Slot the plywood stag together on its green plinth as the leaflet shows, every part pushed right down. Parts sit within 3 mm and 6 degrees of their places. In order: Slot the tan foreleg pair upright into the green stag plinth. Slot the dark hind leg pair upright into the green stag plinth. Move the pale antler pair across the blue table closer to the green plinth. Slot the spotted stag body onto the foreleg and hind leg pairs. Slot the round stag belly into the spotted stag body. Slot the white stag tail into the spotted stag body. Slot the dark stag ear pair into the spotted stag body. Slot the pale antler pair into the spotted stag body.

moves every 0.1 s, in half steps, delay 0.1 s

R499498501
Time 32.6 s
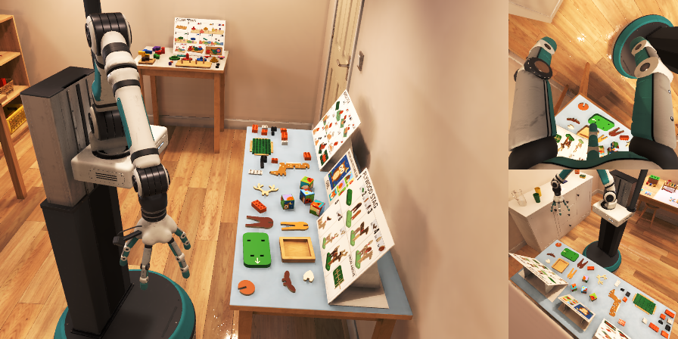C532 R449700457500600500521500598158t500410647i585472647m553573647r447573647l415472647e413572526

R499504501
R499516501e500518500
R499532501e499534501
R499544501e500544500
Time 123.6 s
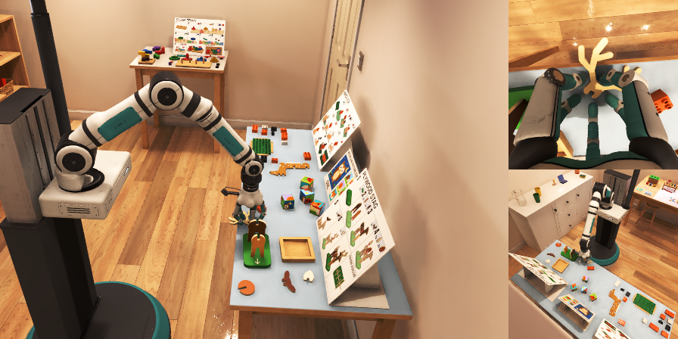C532 R511758576499600500587501550044t500468646i529490646m517524646r483523646l471491646e440622560

R499432499
R499412499
R499402499r500501500
R499408499
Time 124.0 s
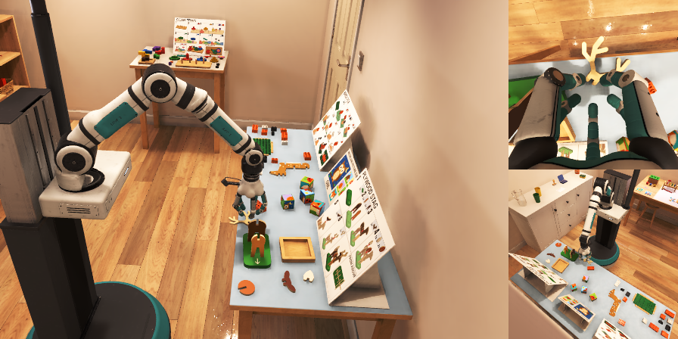C532 R511744576500600500587500550047t500468647i529490646m519526646r482524647l471491646e434615559

R499442499
hold
hold
hold
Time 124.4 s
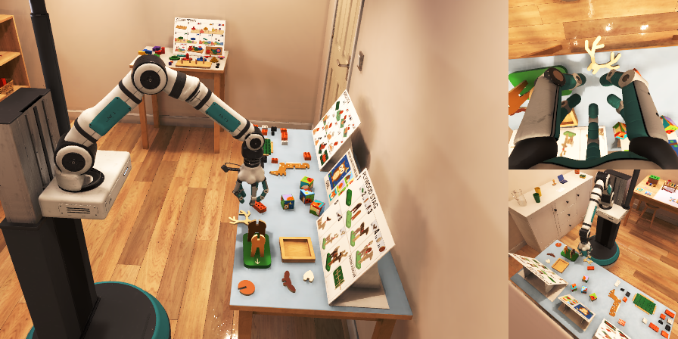C532 R510731576500600500587500550048t500468647i529491646m519526646r482525647l471491646e429609558

Rl499500500
Rt500492503i511496503m505507503r495507503l488496503
Rt500474505i538488505m513518504r484522505l462488505
Rt500458503i563480495m525534503r478530504l437479495
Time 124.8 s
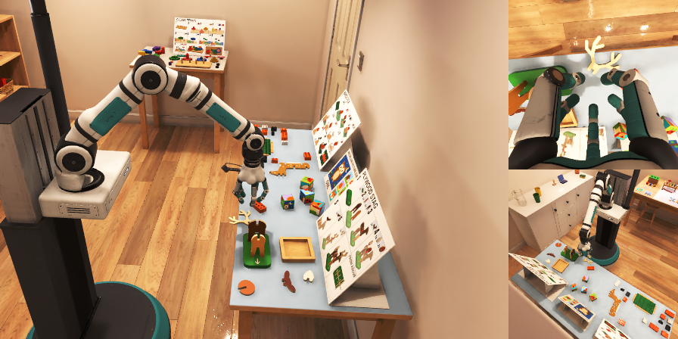C532 R511732576499600500587501550057t500463648i535488648m522530648r480528648l465489648e429609558

Rt500455498i568478482m524533500r473537498l433478482
Ri547485480m521529496r482524497l453485479
Rt500485496m512516495r487518495
Rt500493498i510497492l490497491
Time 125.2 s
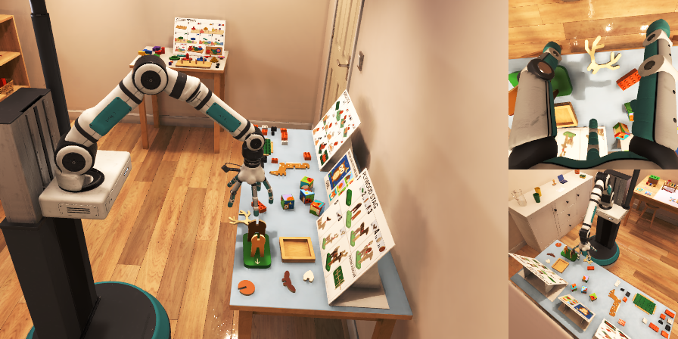C532 R511732576499600500587501550151t500414648i606466635m549568649r452566650l394466635e429609558

Rt500495498
hold
R499496501t500503500m499499500r500500499
R508486514500492497500t500507500m497496500r502496499
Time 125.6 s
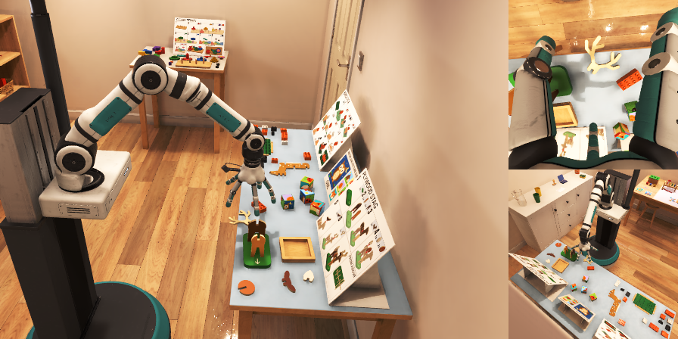C532 R511732576499600500587501550158t500409646i611464631m553572647r448572647l388464629e429609558

R516474531500484494500t500510500m495493500r504494500
R522464546502478493500t500511500m494492500r506492500
R526458553503474492500t500510500m494492500r506492500
R522462548502476493500t500507500m494492500r506492500
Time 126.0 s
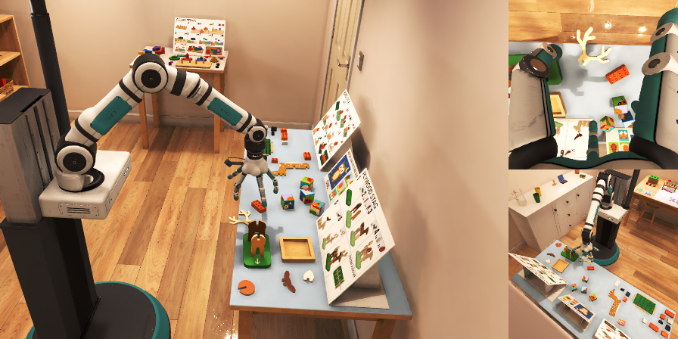C532 R515726584503600501579497561141t500422647i611464631m546564647r453564647l388464629e429609560

R516468540502482493500t500505500m494491500r506492500
R509476527501488496500t500505500m493491500r507491500
R504482516500492497500t500506500m493491500r507491500
R501490507t500507500m493491500r507491500
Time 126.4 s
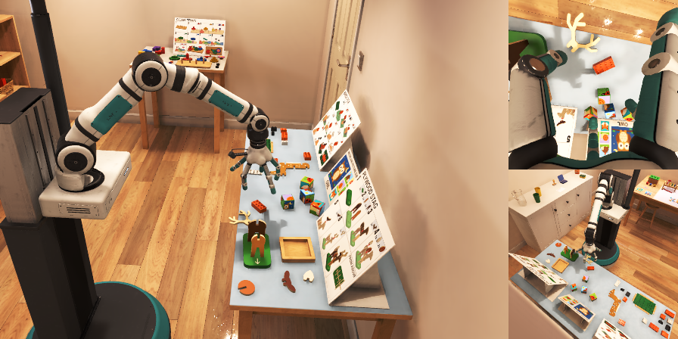C532 R518720592507600502571494570119t500429647i611464631m539553647r461554647l388464629e428609563

R499496501501498499500t500508500m493491500r506491500
Rt500508500m493491500r507491500
Rt500508500m493491500r507491500
Rt500508500m493490500r507490500
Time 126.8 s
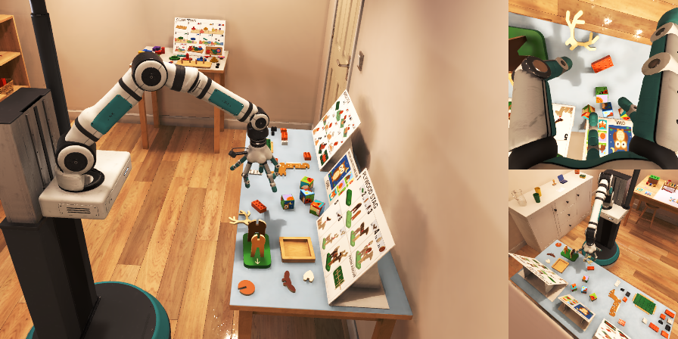C532 R519719593508600502570493571092t500440647i611464631m530541647r470542647l388464629e427609563

Rt500508500m494491500r506491500
Rt500509500m497495500r503495500 B502502500
Rt500510500m498497500r502496500 B508508500
Rt500511500 B516517500
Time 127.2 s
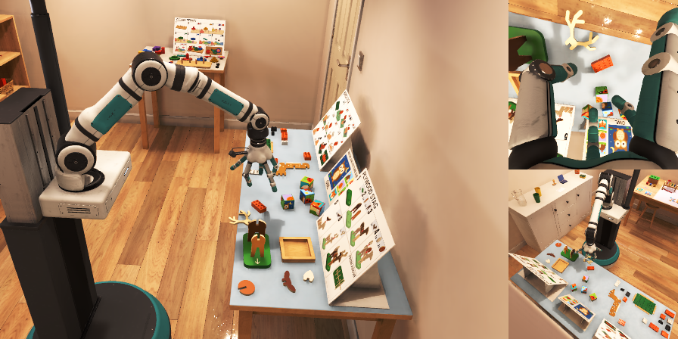C532 R519719593508600502570493571073t500450647i611464631m524534647r475534647l388464629e428609564

Rt500503499m497497499r503497499 B525525500
Rt500510497i499500501m494492497r507492497l501500502 B532533500
Rt500503500i501499498m501500500r500501500l499500500 B537539500
R500498500t500504500i501499499m499498500r501498500l501500501 B541543500
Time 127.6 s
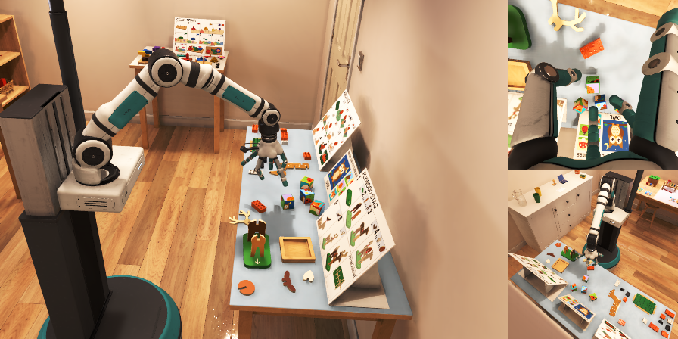C532 R531719605508600502570493571057t500460645i611464631m520529645r480529645l387463629e438609574

Rt500499501i503499497m503504501r497504501l501500500 B544545500
Rl499499499 B544545500
R497498497i502500498l498499498 B543544500
Rl496499496 B540542500
